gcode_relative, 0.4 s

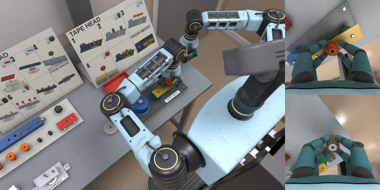R 435 -256 951, 0 0 -100, -67 -74 0, 10, tips 19 -12 131, 19 14 131, -19 13 131, -19 -12 131. L 373 -83 954, -1 0 -100, -56 -83 0, 26, tips 18 21 131, 19 -21 131, -19 -21 131, -19 21 131. Base. Camera 14 370 1816, 39 -32 -87, -64 -77 0

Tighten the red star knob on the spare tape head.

T1 G91 G1 X0.0 Y0.0 Z0.0 A0.0 B0.0 C0.0 S0.0
T1 M100 (ring) 0.0 0.9 0.0
T2 G91 G1 X-0.2 Y0.9 Z0.4 A0.1 B0.1 C-1.2 S15.3
T2 M100 (thumb) 0.0 -6.4 0.1
T2 M100 (index) 0.0 5.2 -0.1
T2 M100 (middle) 0.0 6.6 0.1
T2 M100 (ring) 0.0 -6.8 0.0
